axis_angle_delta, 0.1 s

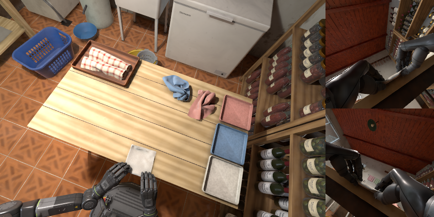R 370 -40 13, 84 44 -31, 27 14 95, 1, tips 16 34 126, 21 51 126, 4 50 127, -13 48 122, -27 51 109. L 369 43 12, 84 -44 -32, -28 16 -95, 1, tips 16 -35 126, 21 -50 126, 4 -51 126, -13 -49 122, -27 -49 109. Base. Camera 385 -48 858, 39 5 -92, 34 -93 9

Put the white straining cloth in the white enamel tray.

right position: 0.1 0.0 0.0; rotation: 0.60 0.70 -0.39 0.1; gripper: 0.0; thumb: 0.2 2.3 -0.9; index: -0.2 -1.4 -0.6; middle: 0.1 -0.9 -0.4; ring: 0.0 0.0 0.0; little: 0.0 -0.2 0.0
left position: 0.2 0.0 0.1; rotation: -0.11 -0.97 0.21 0.3; gripper: 0.0; thumb: 0.2 -3.2 -1.3; index: -0.2 1.6 -0.7; middle: 0.1 0.7 -0.3; ring: 0.0 0.3 0.0; little: 0.0 0.0 0.0
base: 0.0 0.0 0.0
